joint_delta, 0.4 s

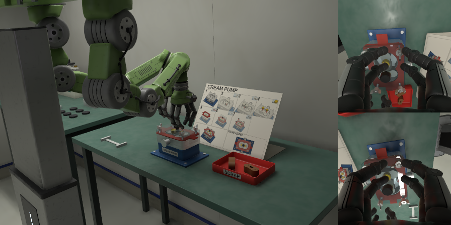R joints -18 -18 70 59 122 145 -32, 463 -73 1024, 0 0 -100, -99 12 0, 24, tips 18 -20 147, 18 20 146, -18 20 146, -18 -20 147. L joints -16 1 54 56 122 145 -46, 525 74 1024, 0 0 -100, 100 -8 0, 24, tips 19 20 146, 18 -20 146, -18 -20 147, -18 20 147. Torso joints 847. Base. Camera -444 -1004 1465, 64 71 -29, 73 -68 -7

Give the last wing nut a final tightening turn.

R496468525498515481385501t500500500i500500500m500500500r500499500 L503538451509500502632499t500500500i500499500m500500500r500500500 B500500500
